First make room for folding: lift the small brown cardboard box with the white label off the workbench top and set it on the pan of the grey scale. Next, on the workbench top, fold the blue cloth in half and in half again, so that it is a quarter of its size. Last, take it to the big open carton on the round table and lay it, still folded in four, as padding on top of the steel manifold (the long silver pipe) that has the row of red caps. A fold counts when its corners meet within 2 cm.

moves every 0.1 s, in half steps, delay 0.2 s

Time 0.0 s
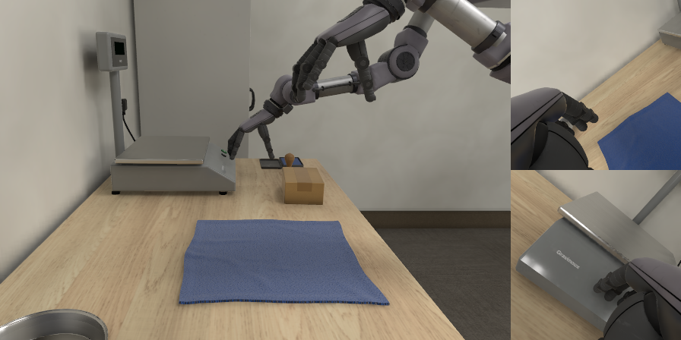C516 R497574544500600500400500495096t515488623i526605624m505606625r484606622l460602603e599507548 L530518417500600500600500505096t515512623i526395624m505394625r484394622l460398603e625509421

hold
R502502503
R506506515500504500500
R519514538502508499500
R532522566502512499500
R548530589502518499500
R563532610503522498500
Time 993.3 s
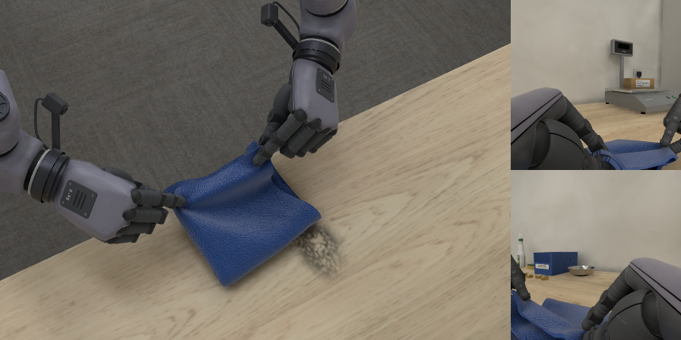C560 R481667334574564518556454431000t513539625i521551626m505545563r488543556l472540550e401621411 L510664351445564447471545584000t513461626i521446627m505455563r488457555l472460551e496623466

R488494502 L487498507
R488494500 L487498507
R490494500 L489496506
R490494502 L489496504
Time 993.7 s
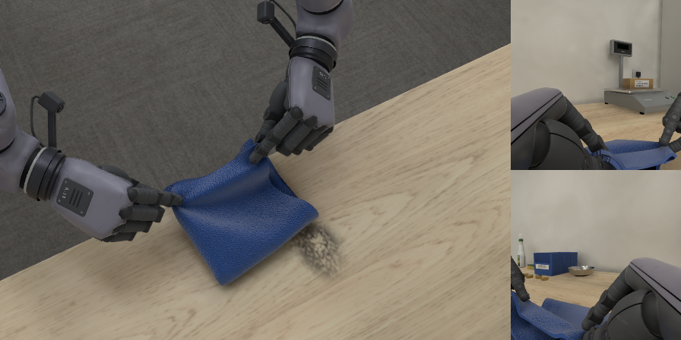C560 R480666335574565518556455431000t513539625i521551626m505545563r488543556l472540550e400622412 L509664352445564447471545584000t513461626i521446627m505455563r488457555l472460551e494623467

hold
hold
L500500500
hold
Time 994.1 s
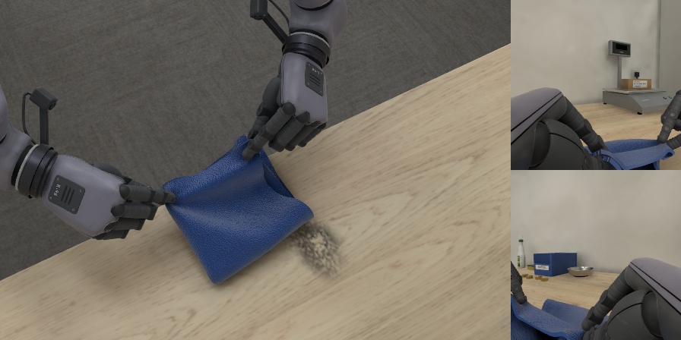C560 R478665335574565518556455431000t513539625i521551626m505545563r488543556l472540550e398622412 L507663353445564447471545584000t513461626i521446627m505455563r488457555l472460551e491623468

hold
hold
R498506498 L498504500
R494514499 L494510499
R492518500 L492514500
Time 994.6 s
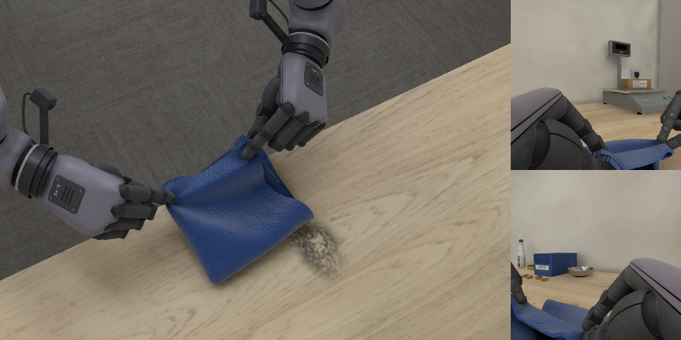C560 R478665335574564518556454431000t513539625i521551626m505545563r488543556l472540550e398622412 L507664353445564447471545584000t513461626i521446627m505455563r488457555l472460551e491623468

R492518500 L492512500
R493518497 L492512501
R493518497 L492512501
R496512499 L494510501
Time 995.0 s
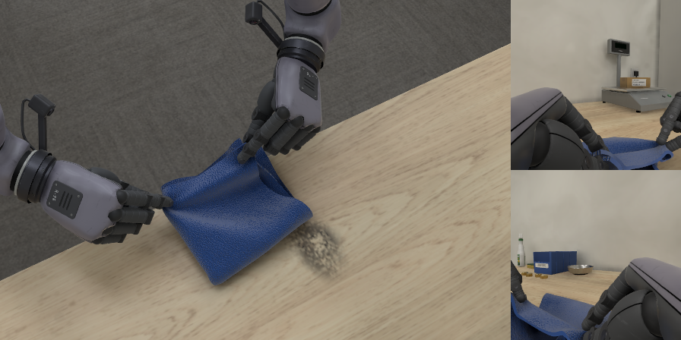C560 R477669335574564518556454431000t513539625i521551626m505545563r488543556l472540550e398622411 L505666353445564447471545584000t513461626i521446627m505455563r488457555l472460551e491623468

hold
hold
hold
R495502495 L495500495
R492506491 L490502492
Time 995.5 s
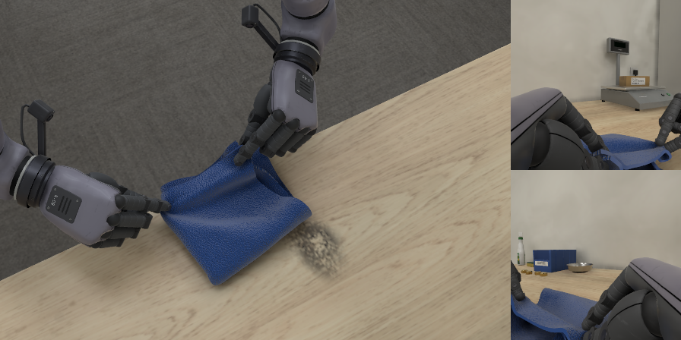C560 R476671334574564518556454431000t513539625i521551626m505545563r488543556l472540550e398621410 L504668353445564447471545584000t513461626i521446627m505455563r488457555l472460551e491623468

R490506488 L488502488
R490506490 L488502488
R493506495
hold
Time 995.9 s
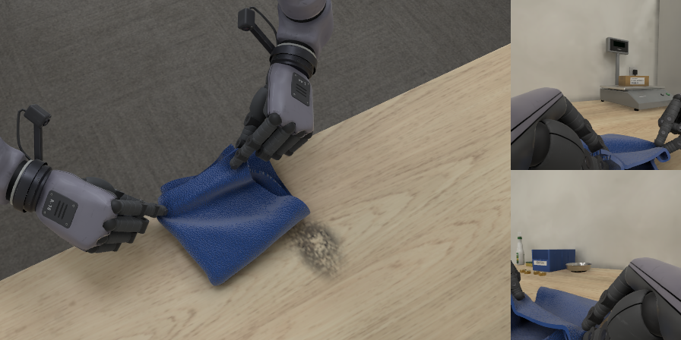C560 R475672333574564518556454431000t513539625i521551626m505545563r488543556l472540550e397620408 L503668352445564447471545584000t513461626i521446627m505455563r488457555l472460551e490623466

hold
hold
hold
hold
